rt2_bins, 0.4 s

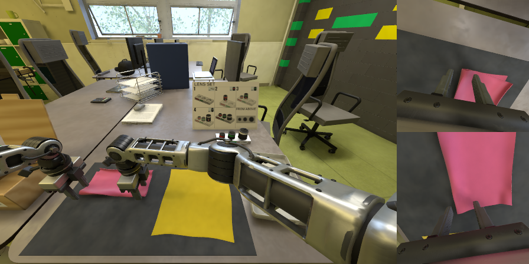R 461 99 29, 0 0 -100, 96 -28 0, 45. L 523 314 32, 0 0 -100, 96 -28 0, 42. Base. Camera 124 -25 498, 78 -23 -58, -28 -96 0

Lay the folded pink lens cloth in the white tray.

0 127 127 128 128 128 126 158 131 126 128 128 128 126 159 128 128 128
